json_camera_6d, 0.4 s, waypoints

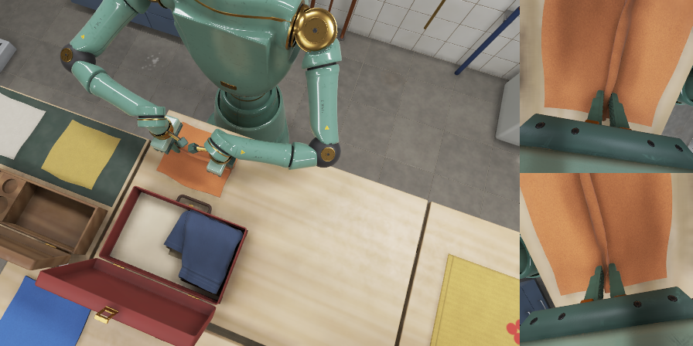R -281 -88 1118, 12 34 93, -37 89 -28, 11. L -131 -26 1100, -11 24 96, 38 -89 27, 12. Base. Camera 1060, 0 -29 -96
{"right": {"position": [-0.281, -0.088, 1.118], "rotation": [0.920, 0.313, -0.235, -0.372, 0.886, -0.276], "gripper": 0.011}, "left": {"position": [-0.131, -0.026, 1.100], "rotation": [-0.918, -0.397, -0.007, 0.381, -0.885, 0.266], "gripper": 0.012}, "base": [0.000, 0.000, 0.000]}

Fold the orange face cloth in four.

{"right": {"position": [-0.280, -0.089, 1.116], "rotation": [0.920, 0.315, -0.231, -0.373, 0.886, -0.275], "gripper": 0.008}, "left": {"position": [-0.130, -0.026, 1.098], "rotation": [-0.917, -0.399, -0.006, 0.383, -0.885, 0.263], "gripper": 0.008}, "base": [0.000, 0.000, 0.000]}
